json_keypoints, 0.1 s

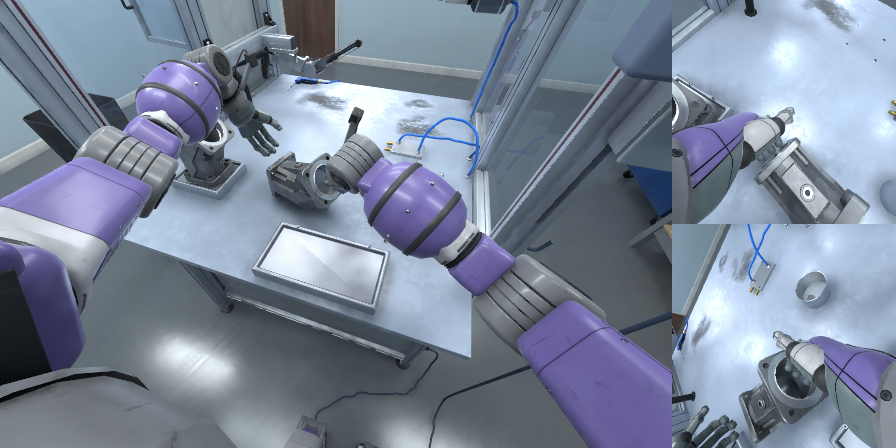R 520 224 156, 35 88 -33, 50 -47 -73, 0, tips 65 96 80, 23 80 105, 5 84 111, -13 78 106. L 571 352 146, -7 -74 -67, -52 -55 66, 0, tips 64 -96 79, 23 -80 104, 5 -84 111, -13 -78 106. Camera 74 25 531, 60 21 -77, 33 -94 0
{"right": {"points": [478.2, 118.3, 195.4, 515.3, 228.3, 163.6, 525.3, 218.9, 149.0], "thumb": [64.6, 95.9, 80.1], "index": [23.0, 80.0, 104.6], "middle": [4.5, 83.8, 111.2], "ring": [-13.0, 78.4, 106.1]}, "left": {"points": [578.5, 441.0, 226.5, 565.4, 346.5, 152.9, 575.8, 357.5, 139.8], "thumb": [64.1, -95.5, 79.4], "index": [23.4, -80.1, 104.4], "middle": [5.3, -83.6, 111.0], "ring": [-13.1, -78.1, 105.7]}}

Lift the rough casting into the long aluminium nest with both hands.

{"right": {"points": [480.2, 124.9, 198.6, 516.4, 232.9, 159.7, 526.8, 222.7, 146.0], "thumb": [64.6, 96.0, 80.0], "index": [23.0, 80.0, 104.4], "middle": [4.5, 83.7, 111.1], "ring": [-13.0, 78.5, 106.1]}, "left": {"points": [582.0, 450.1, 188.8, 568.9, 353.3, 118.5, 579.8, 363.5, 105.2], "thumb": [63.4, -96.1, 79.4], "index": [23.4, -80.2, 104.5], "middle": [5.3, -83.5, 110.9], "ring": [-13.0, -78.2, 105.7]}}
